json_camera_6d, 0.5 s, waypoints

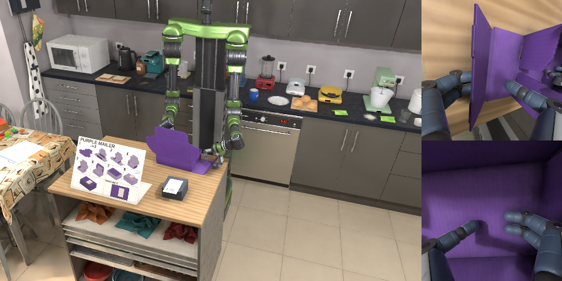R -237 120 2176, -9 94 34, -94 -19 28, 40, tips 0 -29 130, 12 28 131, -12 28 130. L -5 142 2096, -47 76 45, -84 -54 3, 41, tips 0 29 129, 12 -28 130, -12 -30 132. Base. Camera 1249, 4 -85 -52
{"right": {"position": [-0.237, 0.120, 2.176], "rotation": [-0.324, 0.295, -0.899, -0.942, -0.188, 0.278], "gripper": 0.040, "thumb": [0.000, -0.029, 0.130], "index": [0.012, 0.028, 0.131], "middle": [-0.012, 0.028, 0.130]}, "left": {"position": [-0.005, 0.142, 2.096], "rotation": [-0.261, 0.364, -0.894, -0.842, -0.538, 0.027], "gripper": 0.041, "thumb": [0.000, 0.029, 0.129], "index": [0.012, -0.028, 0.130], "middle": [-0.012, -0.030, 0.132]}, "base": [0.000, 0.000, 0.000]}

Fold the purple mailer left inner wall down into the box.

{"right": {"position": [-0.238, 0.130, 2.184], "rotation": [-0.317, 0.296, -0.901, -0.945, -0.174, 0.276], "gripper": 0.045, "thumb": [0.000, -0.029, 0.130], "index": [0.012, 0.028, 0.131], "middle": [-0.012, 0.039, 0.139]}, "left": {"position": [0.006, 0.148, 2.097], "rotation": [-0.232, 0.333, -0.914, -0.823, -0.568, 0.002], "gripper": 0.040, "thumb": [0.000, 0.029, 0.129], "index": [0.012, -0.028, 0.131], "middle": [-0.012, -0.029, 0.131]}, "base": [0.000, 0.000, 0.000]}
